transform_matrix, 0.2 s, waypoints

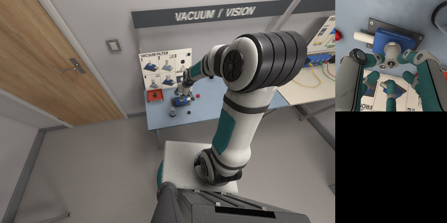R 556 125 116, 26 9 -96, 35 92 18, 46, tips 0 -32 147, 30 -10 146, 18 25 146, -18 25 146, -30 -10 146. Camera 9 193 785, 50 4 -87, 8 -100 0
matrix: -0.901 0.347 0.261 0.556 0.380 0.921 0.090 0.125 -0.209 0.180 -0.961 0.116; gripper: 0.046; thumb: 0.000 -0.032 0.147; index: 0.030 -0.010 0.146; middle: 0.018 0.025 0.146; ring: -0.018 0.025 0.146; little: -0.030 -0.010 0.146

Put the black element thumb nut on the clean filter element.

matrix: -0.932 0.270 0.242 0.549 0.298 0.950 0.088 0.121 -0.206 0.154 -0.966 0.137; gripper: 0.047; index: 0.029 -0.010 0.146; middle: 0.018 0.026 0.146; ring: -0.018 0.026 0.146; little: -0.029 -0.010 0.146
